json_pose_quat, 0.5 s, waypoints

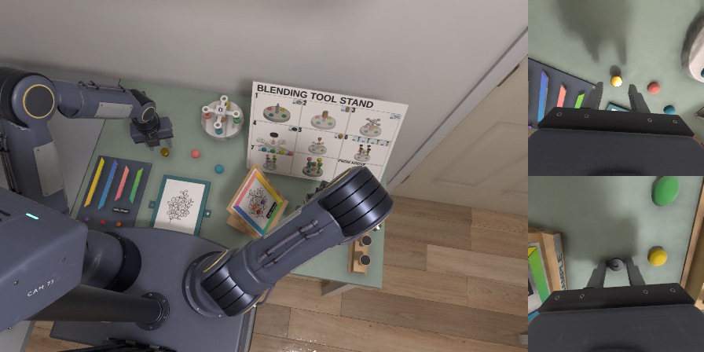R 278 -371 12, 0 0 -100, -7 -100 0, 37. L 445 125 68, 0 0 -100, 36 -93 0, 46. Base. Camera -9 -276 1105, 36 6 -93, 17 -99 0
{"right": {"position": [0.278, -0.371, 0.012], "rotation": [0.000, 0.999, -0.034, 0.000], "gripper": 0.037}, "left": {"position": [0.445, 0.125, 0.068], "rotation": [0.001, 0.983, 0.182, 0.001], "gripper": 0.046}, "base": [0.000, 0.000, 0.000]}

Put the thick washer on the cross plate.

{"right": {"position": [0.278, -0.370, 0.011], "rotation": [0.000, 0.999, -0.034, -0.001], "gripper": 0.030}}
